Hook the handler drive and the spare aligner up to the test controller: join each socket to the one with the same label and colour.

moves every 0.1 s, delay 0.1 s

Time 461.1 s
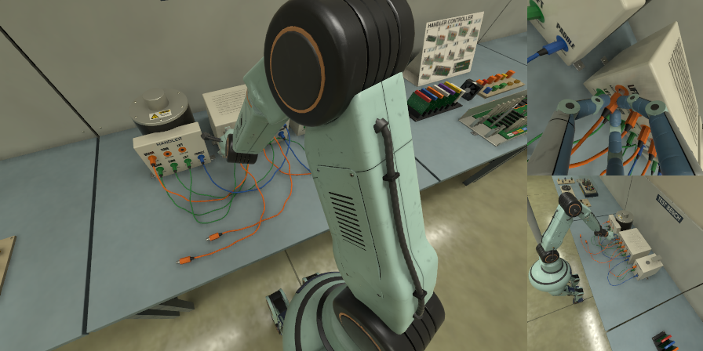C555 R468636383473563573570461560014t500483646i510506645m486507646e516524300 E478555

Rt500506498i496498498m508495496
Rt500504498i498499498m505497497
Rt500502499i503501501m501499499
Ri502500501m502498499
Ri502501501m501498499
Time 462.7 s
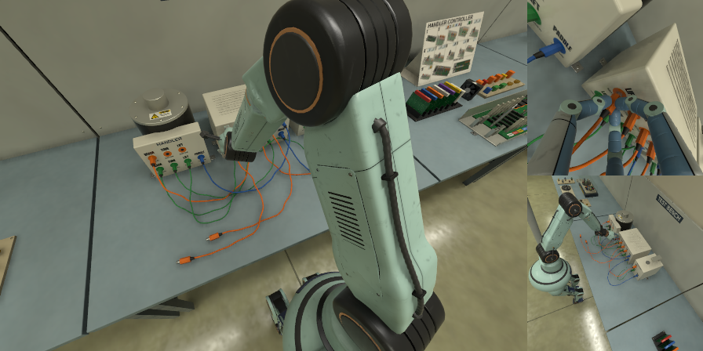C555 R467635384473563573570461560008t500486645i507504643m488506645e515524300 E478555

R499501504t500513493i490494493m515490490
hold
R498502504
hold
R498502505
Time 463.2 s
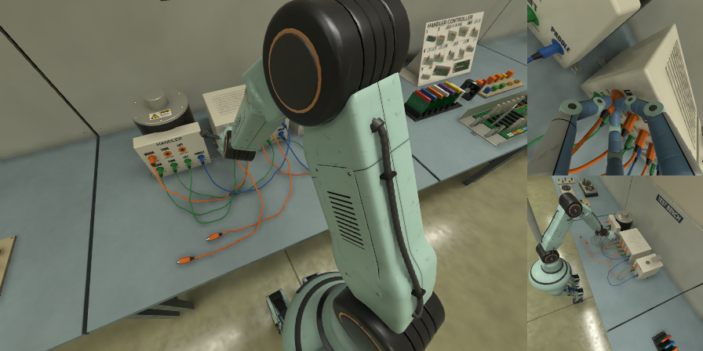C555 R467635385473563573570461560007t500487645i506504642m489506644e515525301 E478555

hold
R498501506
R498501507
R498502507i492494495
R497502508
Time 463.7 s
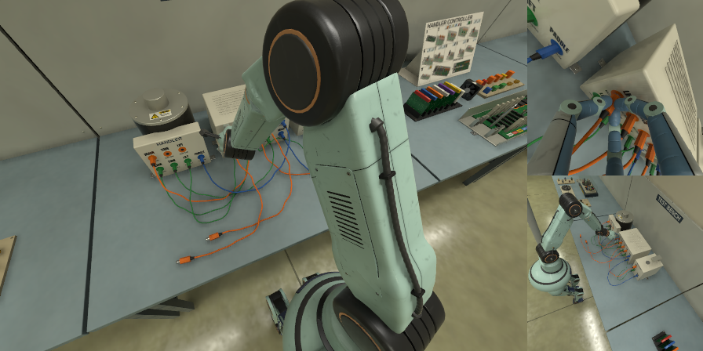C555 R467635386473563573570462560007t500486645i506503642m488505644e515525301 E478555

R497502508
R500501501500500500500
hold
hold
hold
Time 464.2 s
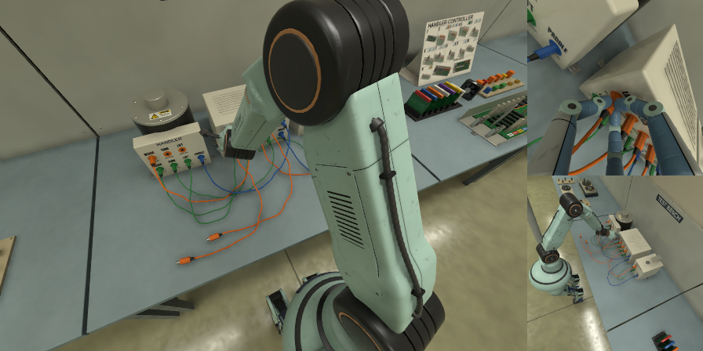C555 R467635385473563573570462560006t500486645i506503642m488506644e515525301 E478555

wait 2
R500500500
R500500499t500510495i494496496m511492493
Rt500503499i498499499m504497498
R501500498t500499500i501500500m499500500
Rt500497500i503502500m497501500
R501500497t500495499i505503500m496502499
R503500493t500493500i509505502m494503500
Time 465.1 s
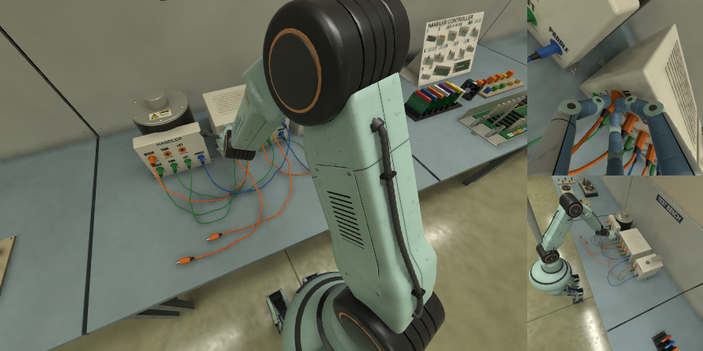C555 R467635385473563573570462560011t500484646i507504642m486508645e516524300 E478555

R505500489t500493501i510506503m493504501
R503500492t500496502i508505504m495503502
R501501497t500499501i506503503m498501502
R500501500i503502502m500500501
hold
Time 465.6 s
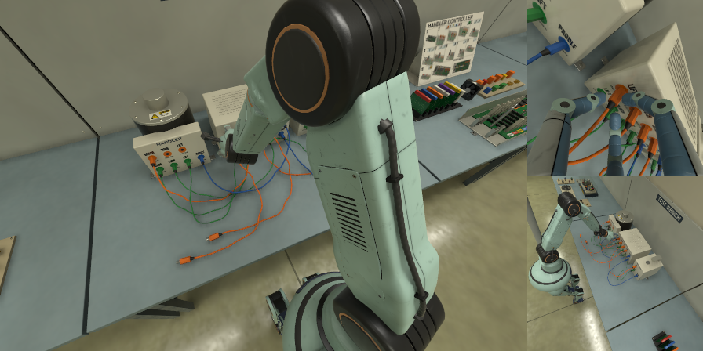C555 R469635382473563573570462560029t500477647i518510646m479512646e516523299 E478555

R501498499i501501500
R503492492500497500500
R505485484500493500500
R505484476501489500500
R503490470501486500500
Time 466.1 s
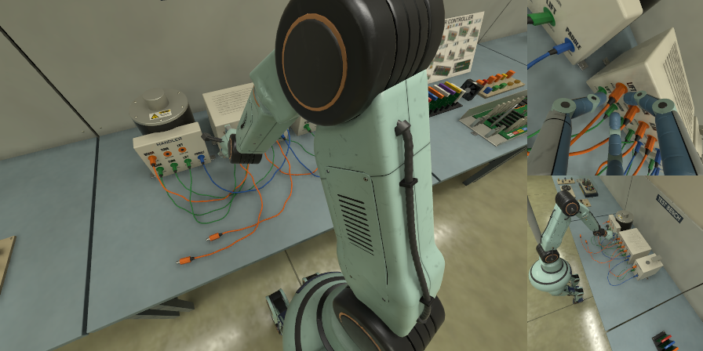C555 R470632378469563571567461563030t500477647i520511646m480511647e519520295 E478555

R496496467500484500500
R489499466500483501500t500499500i501500500
R483500465500482501500
R479501464500482501500
R476500465500483501500
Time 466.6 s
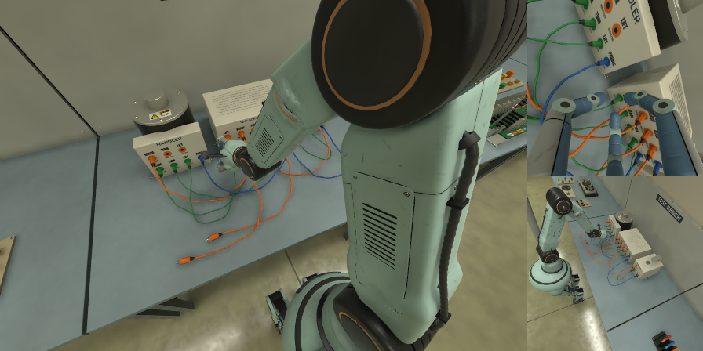C555 R466629360449562560546461580031t500477647i520512646m480511647e525515289 E478555

R475501465500482501500m499501500
R477501465501482501500
R480501465500482501500
R484501465500482501500
R489503465500482501500
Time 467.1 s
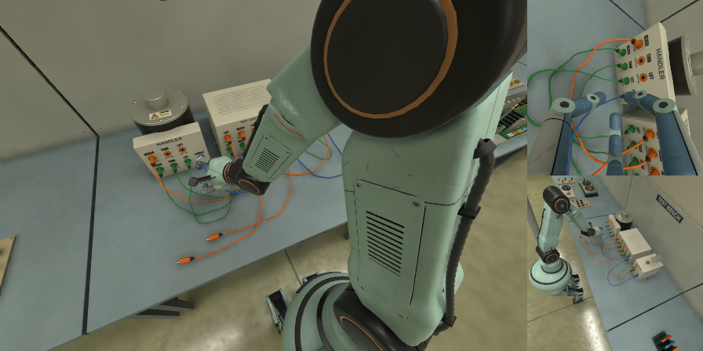C555 R453629340432561541518460590032t500476647i521512646m479512647e524514286 E478555

R493506464500482501500
R496509463500482501500
R497514462500482501500
R498518461500482501500
R499521461499482502500
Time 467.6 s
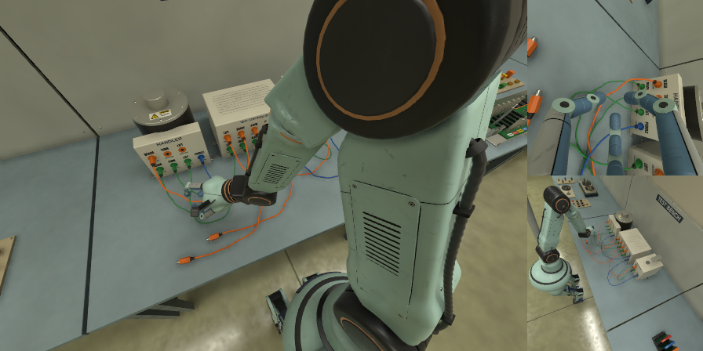C555 R449634317421559515486459590032t500476647i521512646m479512647e521516288 E478555

R500524462499481502500
R498526465500481501500
R496527468500483501500
R495529469500485501500
R495530471500487500500
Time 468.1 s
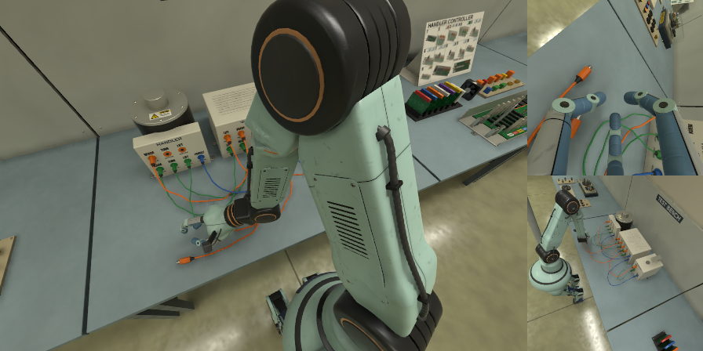C555 R448648297419558488459459581032t500476647i521512646m479512647e508527299 E478555

R495524479500491500500
R497518486499494500500
R499510492
R500503497500499500500
hold
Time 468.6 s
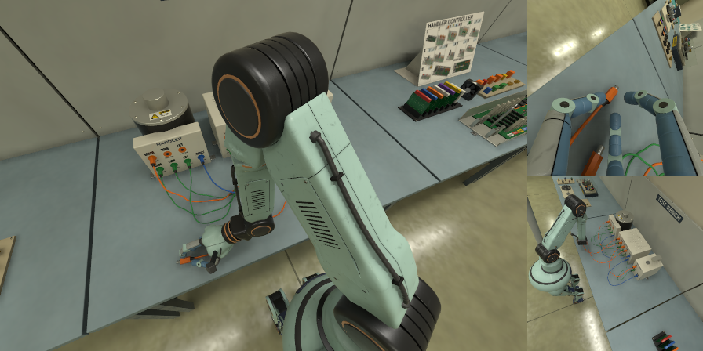C555 R446657288421557478449459576032t500476647i521512646m479512647e501535303 E478555

hold
hold
R493502497501501498500t500501500i499500500m501499500
R486505494501502496500
R487506494501502496500
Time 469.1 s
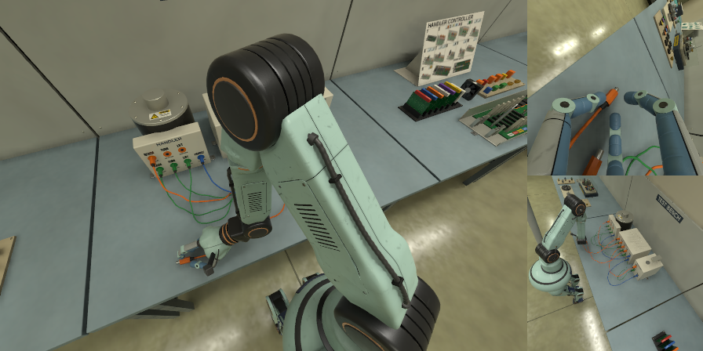C555 R444658287422559479449459576031t500477647i520512646m479512647e500535302 E478555

R493506497
R498506499500500499500
R499506500
R500505499
R501504499
